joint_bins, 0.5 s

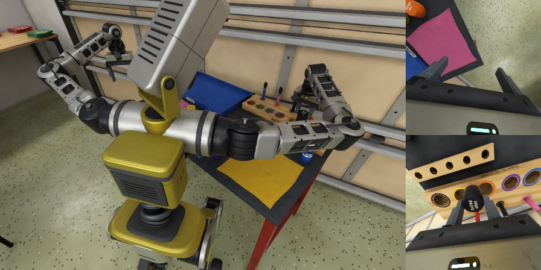R joints 75 68 -64 84 76 -94 45, 488 -457 109, 15 -9 -98, 52 86 0, 44. L joints 112 67 -91 93 -80 108 -132, 426 385 221, 0 0 -100, -36 93 0, 110. Torso joints 253. Base. Camera -349 -238 648, 72 22 -66, 27 -96 -3

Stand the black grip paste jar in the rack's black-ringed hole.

119 152 135 98 133 138 85 88 128 128 128 128 128 128 128 255 129 128 128 128
